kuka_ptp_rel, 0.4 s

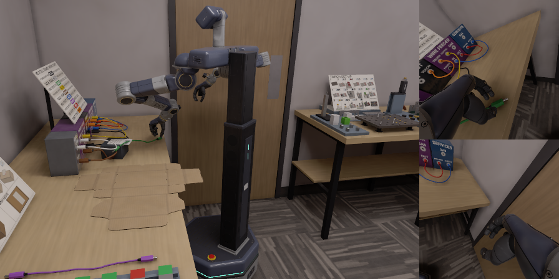R joints 102 97 -106 123 77 -35 36, 380 -329 173, 2 21 -98, 100 -8 0, 29, tips 15 25 124, 24 69 125, 6 69 125, -10 40 66, -21 40 59. L joints 35 74 -132 120 10 -77 119, 380 95 37, 8 -7 -99, -100 -7 -7, 23, tips 15 -28 124, 24 -66 125, 6 -66 126, -10 -41 66, -21 -39 59. Torso joints 649. Base. Camera -834 1417 667, 51 -79 -35, -84 -55 2

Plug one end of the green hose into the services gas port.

R: PTP_REL {A1 -0.04, A2 0.03, A3 0.04, A4 -0.05, A5 0.12, A6 -0.02, A7 -0.06}
R: GRIP(29.3)
L: PTP_REL {A1 -1.28, A2 -2.43, A3 -2.65, A4 -3.63, A5 -2.72, A6 1.39, A7 2.13}
